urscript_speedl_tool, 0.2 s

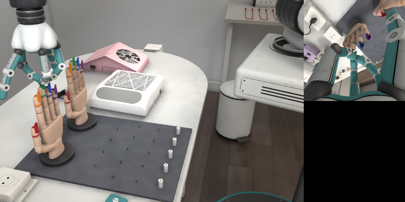R -274 342 694, -1 100 -5, 94 -1 -34, 0, tips 0 -7 132, 97 -31 140, 6 6 133, -6 6 132, -97 -31 141. Camera 598, 0 50 87, 100 1 0

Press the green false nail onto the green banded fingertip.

speedl(in_tool([0.002, -0.002, 0.031, 0.00, 0.00, 0.00]), a=5)
rq_move(255)
set_thumb([0.000, 0.000, 0.000])
set_index([0.000, 0.000, 0.000])
set_middle([0.000, 0.000, 0.000])
set_ring([0.000, 0.000, 0.000])
set_little([0.000, 0.000, 0.000])
